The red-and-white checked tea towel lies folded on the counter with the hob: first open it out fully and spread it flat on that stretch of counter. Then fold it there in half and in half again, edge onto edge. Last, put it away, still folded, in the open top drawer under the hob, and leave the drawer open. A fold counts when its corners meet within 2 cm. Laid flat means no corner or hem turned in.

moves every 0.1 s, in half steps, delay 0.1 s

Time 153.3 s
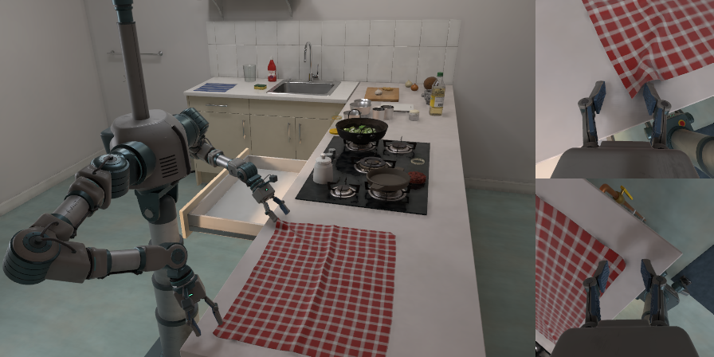C524 R457704480534593488408530474051e376625445 L508709635553570452431503428067e421661714

R548454497506510508500 L531446512528520511500
R558456495508512507523 L540444490529520509505
R555466497508514507500 L542454479529520506500
R543476501508514507528 L535466477528522504505
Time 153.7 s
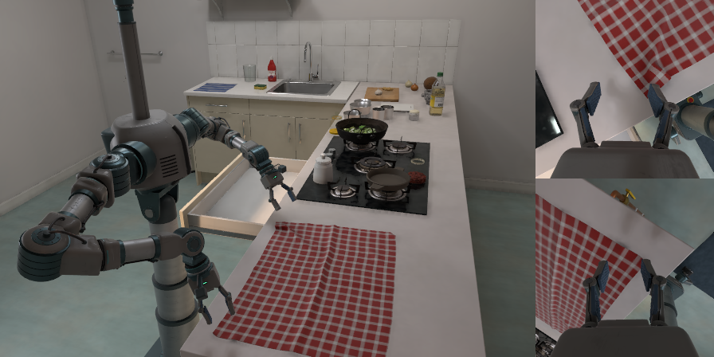C524 R468696479528595490405526483052e386624444 L516700633543581460422512439074e446646720

R530484500506512505500 L527476480522518503500e604434490
R521488502504510505500 L522482486518512501500e560490483
R518490501502508503500 L521486487514510499500e532540476
R521490502504508502505 L523486481513514501505e528568467
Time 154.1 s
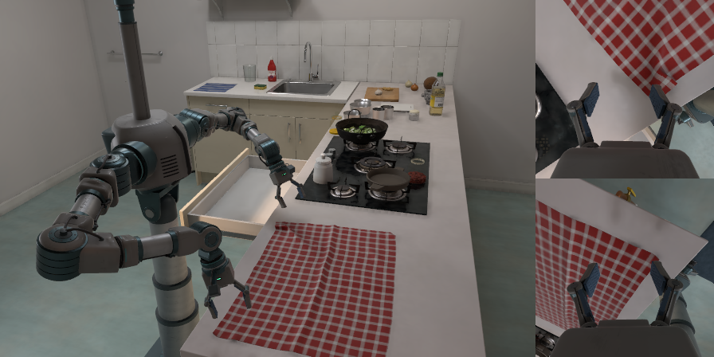C524 R475694479523597492403523492082e394624444 L522697629538587469415520451081e462642716

R533490501505512504500 L533484471520518503500e545586447
R543488501505514506505 L544482462524522502505
R549490499505516506500 L550484456527524503500
R548492497506516505500 L548486457527524503500
